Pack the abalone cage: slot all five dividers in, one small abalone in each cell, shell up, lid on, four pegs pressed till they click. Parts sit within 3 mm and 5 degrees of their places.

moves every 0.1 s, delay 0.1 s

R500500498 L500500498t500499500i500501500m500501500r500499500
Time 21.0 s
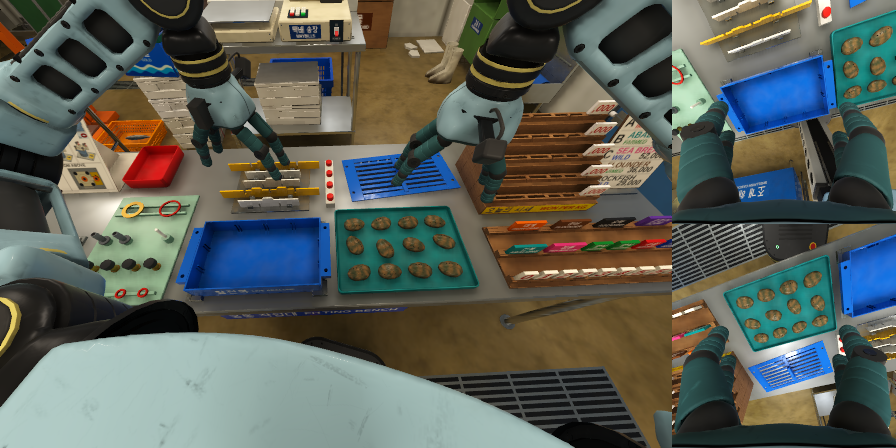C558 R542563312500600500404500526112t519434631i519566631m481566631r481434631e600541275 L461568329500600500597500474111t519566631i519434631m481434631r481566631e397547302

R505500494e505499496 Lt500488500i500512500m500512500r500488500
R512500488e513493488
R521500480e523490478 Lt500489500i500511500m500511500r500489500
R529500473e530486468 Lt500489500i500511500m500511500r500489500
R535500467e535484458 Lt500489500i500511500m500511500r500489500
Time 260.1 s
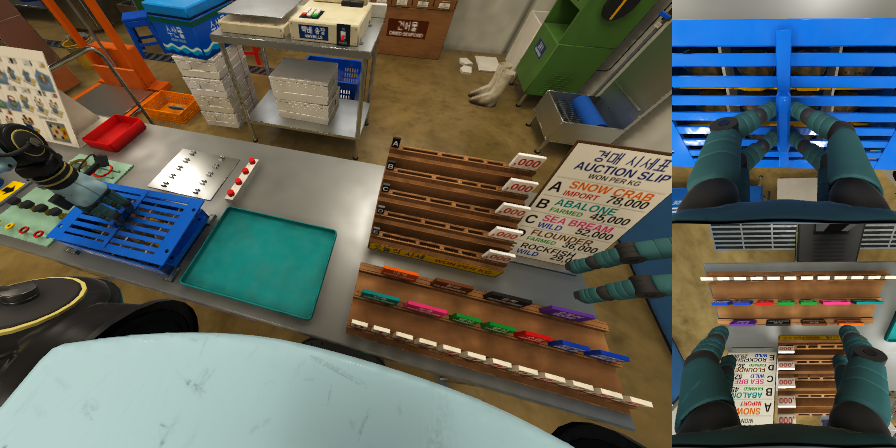C558 R591565268500600500404500526112t519434631i519566631m481566631r481434631e626545209 L362619336504600505596497474007t519511630i519488631m481488631r481512631e377540262

hold
hold
hold
L501499499
L502499499
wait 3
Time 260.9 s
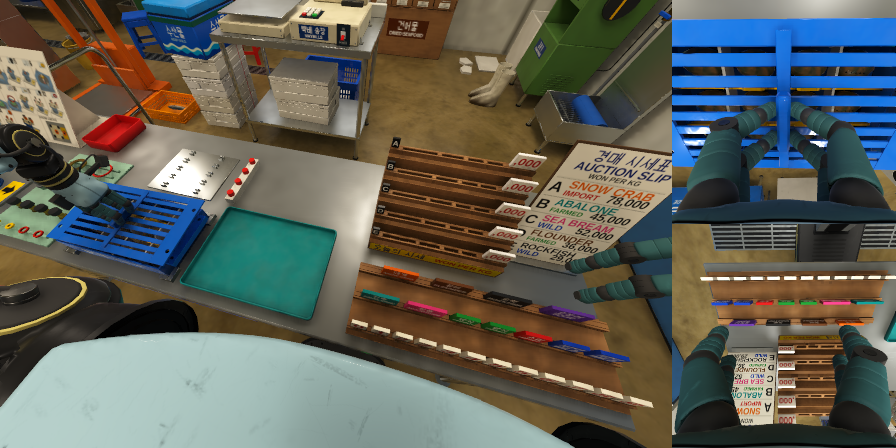C558 R591565268500600500404500526112t519434631i519566631m481566631r481434631e626545209 L362619336504600504596497474007t519511630i519488631m481488631r481512631e377540262

L501503498499501501500
L502506498499502502500
L502507498t500480490
L501506498
L499504499
L497502499
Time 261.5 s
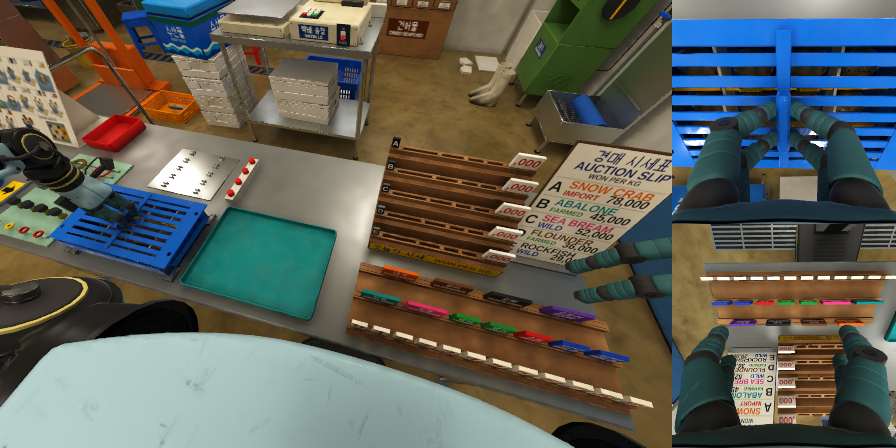C558 R591565268500600500404500526112t519434631i519566631m481566631r481434631e626545209 L362621336503600503596498472007t519511630i519488631m481488631r481512631e377541262

L496500500
L497500500
L498500500501500501500
L499502499501500502500
L500503498501500503500
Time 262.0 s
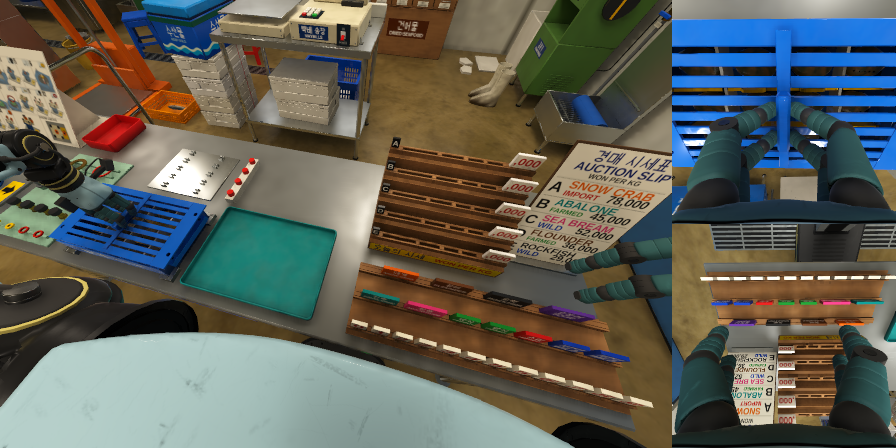C558 R591565268500600500404500526112t519434631i519566631m481566631r481434631e626545209 L361622336502600504596499472007t519511630i519488631m481488631r481512631e377541263

L501503498
L502502497
L502500495
L501499494
L501499494
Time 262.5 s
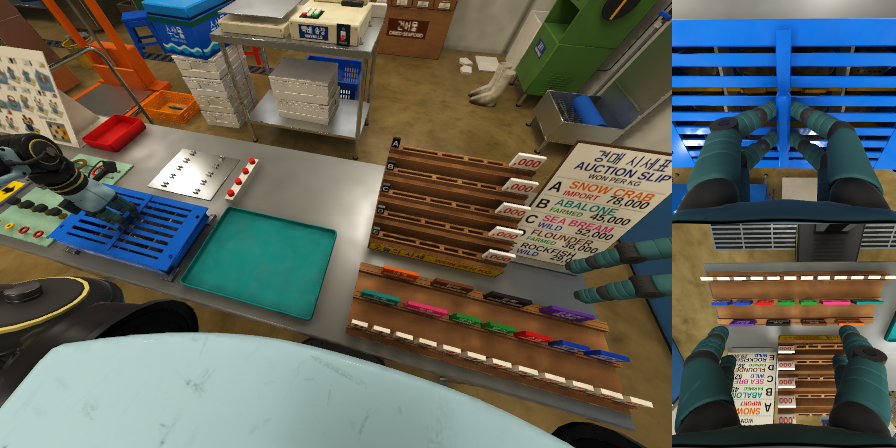C558 R591565268500600500404500526112t519434631i519566631m481566631r481434631e626545209 L361623336500600504596501472007t519511630i519488631m481488631r481512631e377541262

L501501496499500501500
L501502497497500501500
L501503498496500501500
L501503498496500501500t499481491i500533478
L501503499
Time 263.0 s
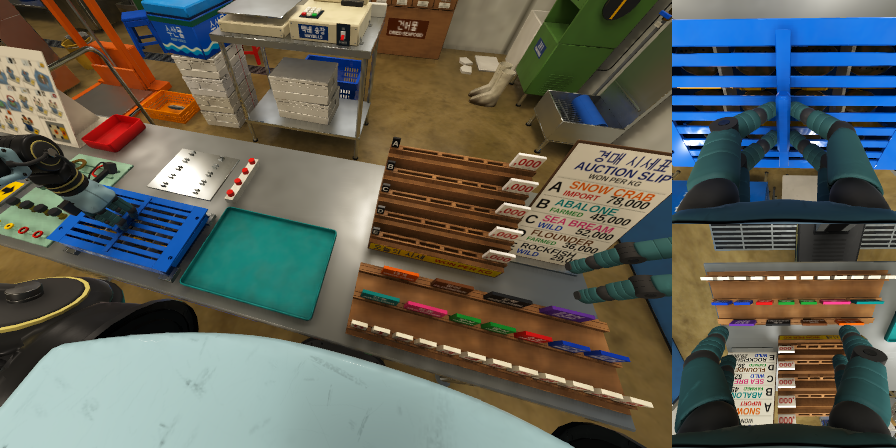C558 R591565268500600500404500526112t519434631i519566631m481566631r481434631e626545209 L361624335499600502596502472007t519511630i519488631m481488631r481512631e377541263

L502502500
hold
hold
L501501499
hold
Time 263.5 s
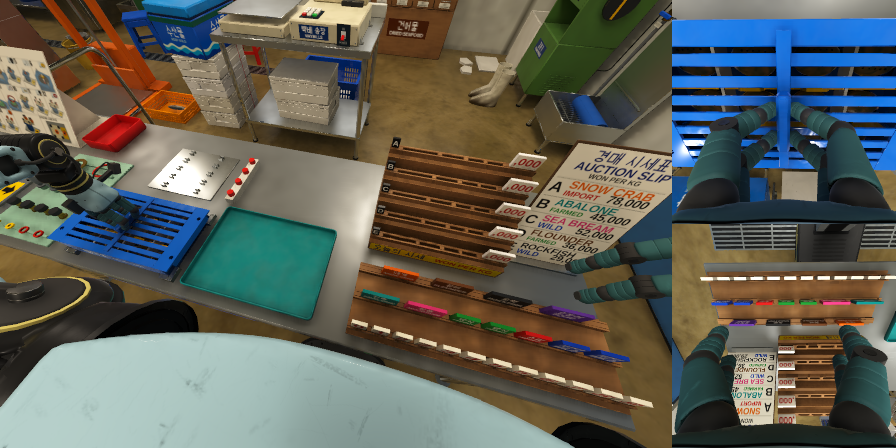C558 R591565268500600500404500526112t519434631i519566631m481566631r481434631e626545209 L361624336498600500596502472007t518511630i519488630m481488631r481512631e377542264

hold
L500499499
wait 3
L501500499t500483492i500529482m500529483r500472483
Lt500493497i500513494m500513494r500487494
Lt500501500i500499500m500499500r500501500
Lt500503500i500497500m500497500r500503500
Lt500505500i500496500m500496500r500505500
Lt500508500i500493500m500493500r500508500
hold
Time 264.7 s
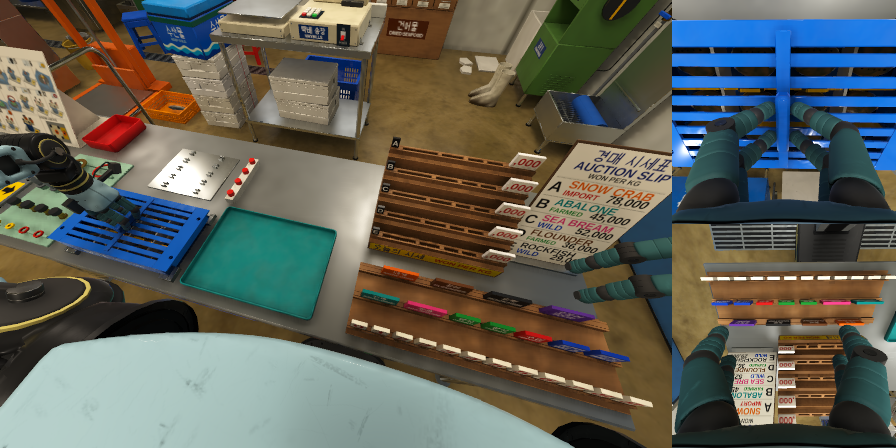C558 R591565268500600500404500526112t519434631i519566631m481566631r481434631e626545209 L361624336498600500596502472016t519516630i519484631m481484631r481516631e377542265

L500500498i500496500m500496500r500504500
L500499498i500499500
L501494499
L504488500t500502501i500498500m500498500r500502500
L513484505
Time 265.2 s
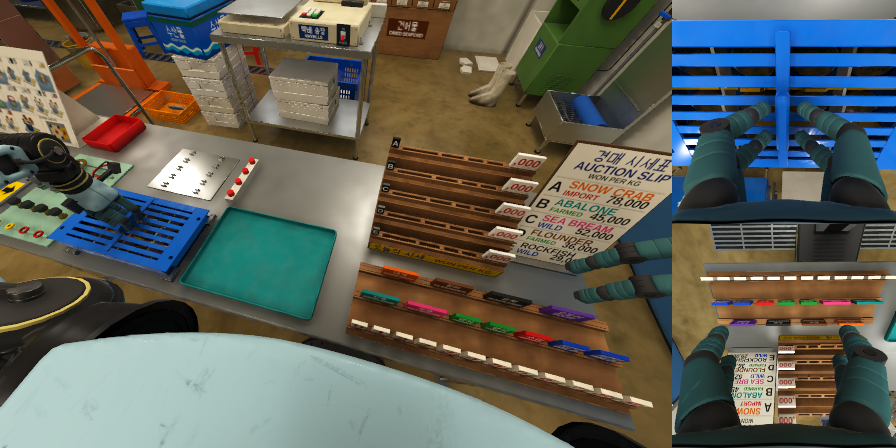C558 R591565268500600500404500526112t519434631i519566631m481566631r481434631e626545209 L362623336498600500596502472026t519521631i519479631m481479631r481521631e377541264

L525484512r500502500
L539489519
L550495525500500499500
L556500528
L559502529
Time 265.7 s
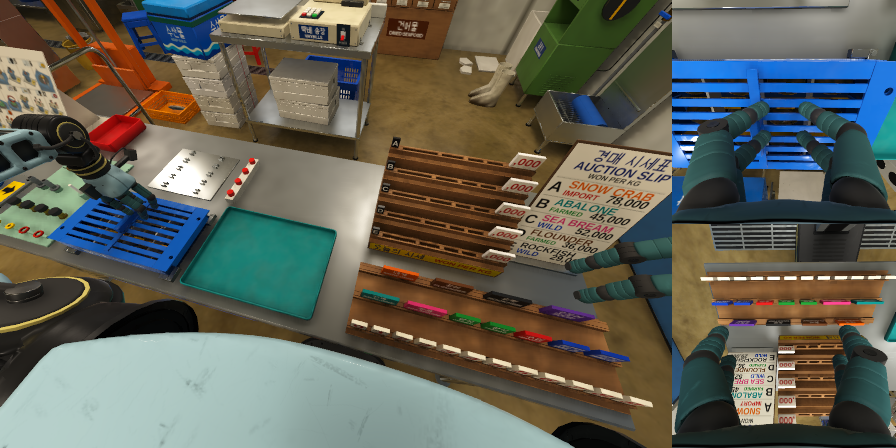C558 R591565268500600500404500526112t519434631i519566631m481566631r481434631e626545209 L377619344498600500596502472030t519523631i519477631m481477631r481523631e378544269

L560503529
L560503529500499499500
L560503529
L559503529
L555502527501500499500
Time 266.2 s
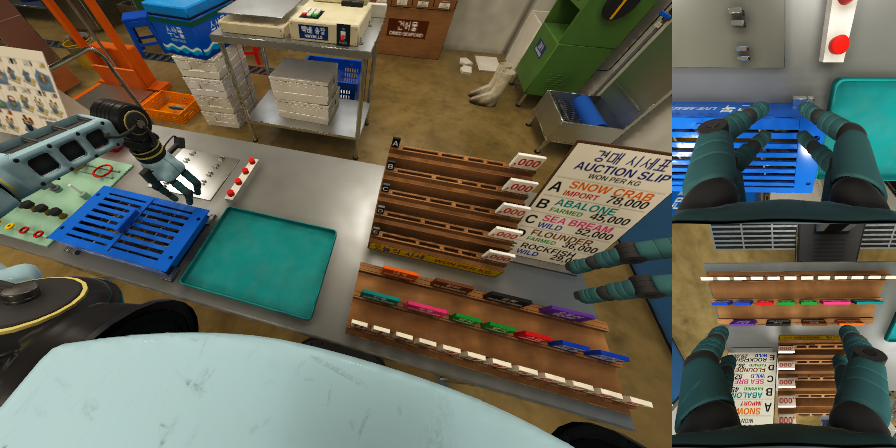C558 R591565268500600500404500526112t519434631i519566631m481566631r481434631e626545209 L400620355499600499596501473030t519523631i519477631m481477631r481523631e381552279

L549502523
L537504517501500499500
L525507511
L513507506
L506504502
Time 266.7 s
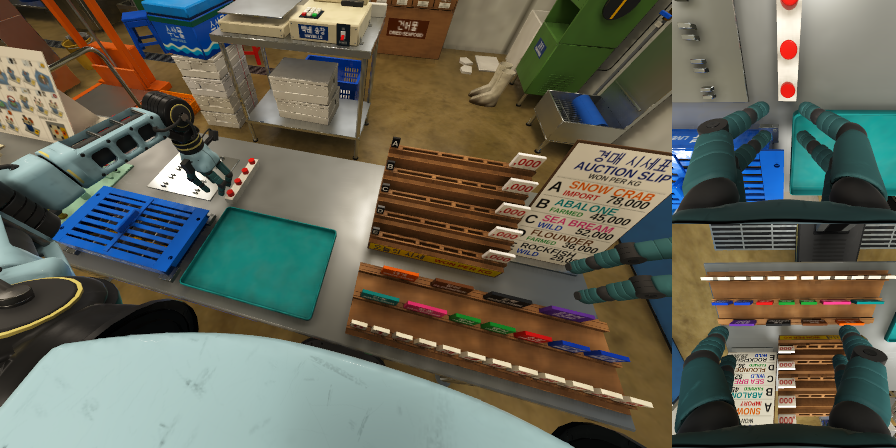C558 R591565268500600500404500526112t519434631i519566631m481566631r481434631e626545209 L417622363500600499596500473030t519523631i519477631m481477631r481523631e389561291

hold
hold
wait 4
L499500499
L498500499
hold
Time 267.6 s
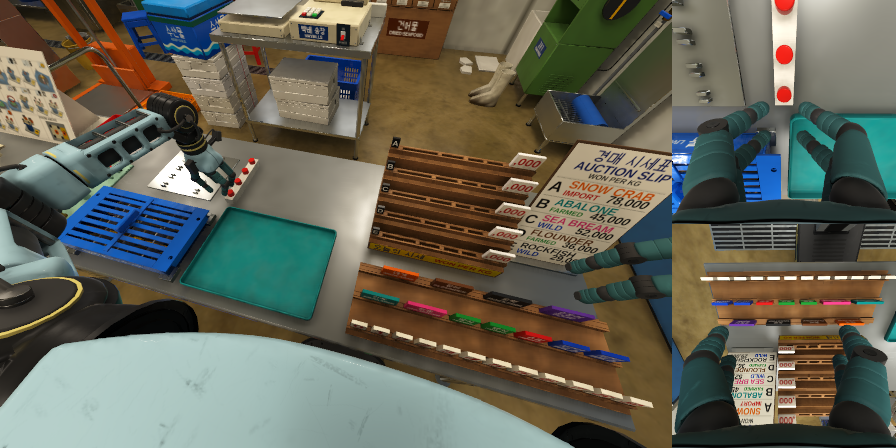C558 R591565268500600500404500526112t519434631i519566631m481566631r481434631e626545209 L417622363500600500596500473030t519523631i519477631m481477631r481523631e389561291

L499500498
hold
hold
hold
L500508498
L501515498
